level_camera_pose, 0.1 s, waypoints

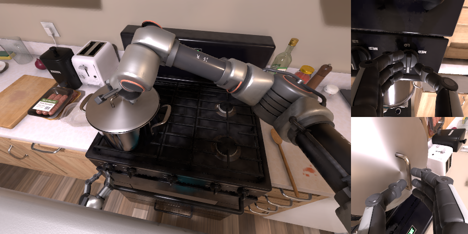R -181 369 405, -45 73 52, -58 -68 45, 8, tips 0 -14 145, 23 11 146, 0 12 147, -23 11 146. L -314 703 237, 18 0 98, -98 0 18, 20, tips 0 19 144, 23 -19 146, 0 -19 146, -23 -19 146. Camera 1554, 0 78 62, 100 0 0
R455592351455573552442432545008t500500500i500500500m500500500r500500500 L422676309518500598402500518020t500500500i500500500m500500500r500500500

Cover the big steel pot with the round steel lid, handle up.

R463587349455573552442432545025t500489500i500512500m500512500r500512500 L422676312517500598402501517015t500499501i500503500m500503500r500503500
